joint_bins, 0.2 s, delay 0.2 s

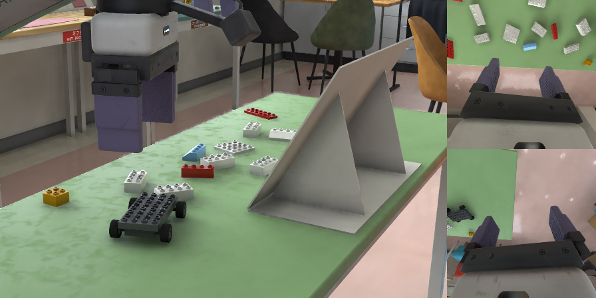R joints 27 61 -17 123 74 -114 41, 401 -382 983, 0 0 -100, 0 -100 0, 94. L joints 56 104 -66 137 87 -68 11, 304 437 996, 16 -7 -98, -41 -91 0, 75. Torso joints 329. Base. Camera 602 -986 1151, -19 94 -29, 98 20 2

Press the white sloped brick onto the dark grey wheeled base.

128 128 128 128 128 128 128 255 137 157 108 126 143 140 81 203 129 128 128 128
